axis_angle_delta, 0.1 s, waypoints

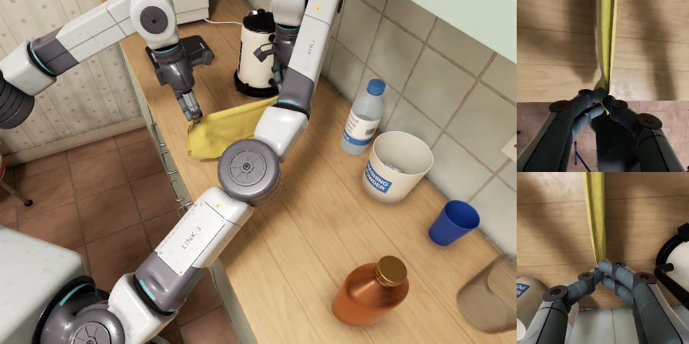R 763 -376 182, 6 -4 -100, 71 71 1, 0, tips 0 -8 146, 12 2 146, -12 5 147. L 590 -202 182, 1 -20 -98, -71 -69 14, 0, tips 0 8 147, 12 -4 148, -12 -5 147. Camera 88 -501 700, 59 16 -79, 31 -95 3

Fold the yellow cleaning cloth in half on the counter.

right position: 0.0 0.1 -0.1; rotation: -0.02 1.00 0.02 0.2; gripper: 0.0; thumb: 0.0 1.0 -0.5; index: 0.0 -0.5 -0.2; middle: 0.0 -0.8 -0.4
left position: 0.0 0.0 0.1; thumb: 0.0 -1.2 -0.6; index: 0.0 1.0 -0.4; middle: 0.0 0.7 -0.3
